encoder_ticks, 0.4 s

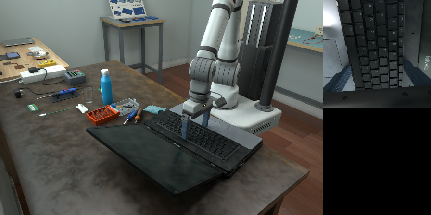R joints -29 12 124 0 43 -72, 419 200 47, 2 1 -100, 98 20 2, 107. Torso joints 305. Base. Camera 945 730 546, -51 -71 -49, -82 57 2
1715,2185,3453,2044,2540,1227,107,305,0,0,2048

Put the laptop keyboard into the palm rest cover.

1716,2188,3456,2045,2535,1225,97,305,0,0,2048
